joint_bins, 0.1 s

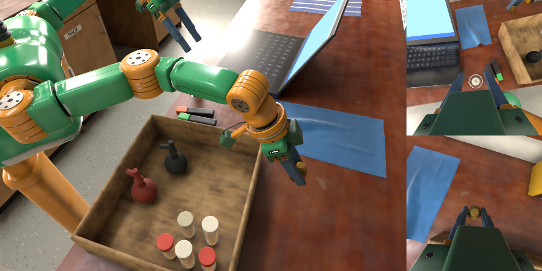R joints 95 -5 86 61 101 68 155, 521 -402 90, 43 -27 -86, -54 -84 0, 31. L joints 106 34 -81 93 97 -71 13, 455 18 187, 39 -46 -80, -77 -64 0, 48. Torso joints 741. Camera 257 -608 549, 20 63 -75, 92 -38 -7

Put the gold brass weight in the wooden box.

131 125 128 137 129 132 118 67 128 128 128 128 128 128 128 152 128
